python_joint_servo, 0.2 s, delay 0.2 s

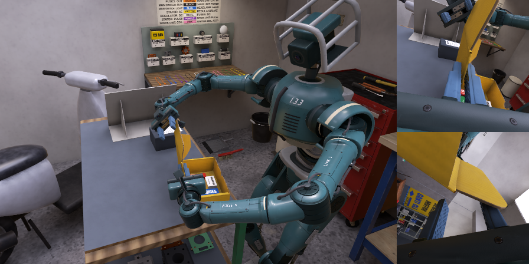R joints 79 52 -88 88 0 46 -55, 537 -96 1103, 15 99 0, -71 11 69, 47. L joints 79 35 -99 68 5 67 76, 523 44 1036, -17 -99 0, -98 17 9, 7. Torso joints 405. Base. Camera 733 771 1596, -30 -82 -49, -94 34 1
right.servo_j([1.378, 0.908, -1.532, 1.533, -0.006, 0.796, -0.963])
right.gripper.move(0.047)
left.servo_j([1.380, 0.614, -1.729, 1.182, 0.088, 1.172, 1.326])
left.gripper.move(0.007)
torso.move(0.405)
base.move(0.000, 0.000, 0.000)

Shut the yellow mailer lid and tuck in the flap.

right.servo_j([1.357, 0.955, -1.537, 1.634, 0.006, 0.747, -0.997])
left.servo_j([1.383, 0.619, -1.730, 1.190, 0.092, 1.153, 1.334])
left.gripper.move(0.005)
